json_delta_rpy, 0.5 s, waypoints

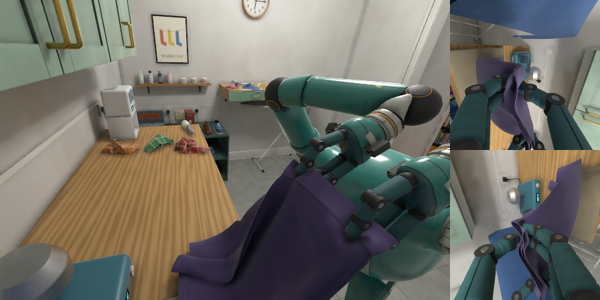R 450 41 1234, 85 -18 -50, -49 13 -86, 0, tips 0 -11 145, 12 3 147, -12 3 146. L 480 158 1222, 85 -17 -50, 48 -13 87, 0, tips 0 -6 141, 12 -22 146, -12 -21 145. Base. Camera 728 252 1433, -42 -79 -44, -89 45 3

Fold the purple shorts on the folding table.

{"right": {"position": {"x": 42.3, "y": -20.4, "z": 44.2}, "rotation": {"roll": 1.3, "pitch": -5.3, "yaw": -0.1}, "thumb": {"thumb_x": 0.0, "thumb_y": 28.2, "thumb_z": -16.7}, "index": {"index_x": 0.0, "index_y": -22.0, "index_z": -12.9}, "middle": {"middle_x": 0.0, "middle_y": -20.1, "middle_z": -11.7}}, "left": {"position": {"x": 43.3, "y": -21.3, "z": 52.5}, "rotation": {"roll": 1.8, "pitch": -5.8, "yaw": -0.2}, "thumb": {"thumb_x": 0.0, "thumb_y": -17.9, "thumb_z": -12.8}, "index": {"index_x": 0.0, "index_y": 20.1, "index_z": -7.2}, "middle": {"middle_x": 0.0, "middle_y": 17.8, "middle_z": -6.4}}, "base": {"forward": -0.1, "left": 0.0, "turn_left": 0.0}}
